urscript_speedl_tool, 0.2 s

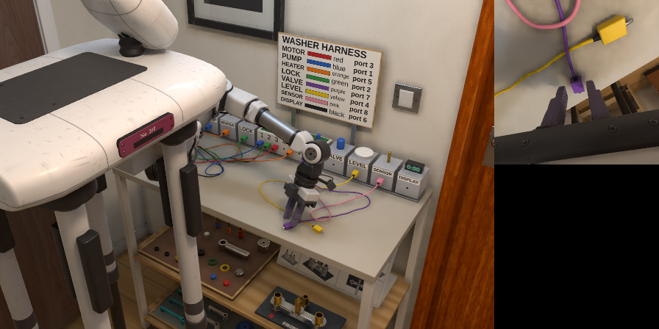R 117 934 1209, -31 94 -15, 43 0 -90, 30. Base. Camera 965, -1 52 85, 100 1 0

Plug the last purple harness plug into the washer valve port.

speedl(in_tool([0.006, 0.000, 0.047, 0.00, 0.00, 0.00]), a=5)
rq_move(186)
set_base([0.000, 0.000, 0.00])
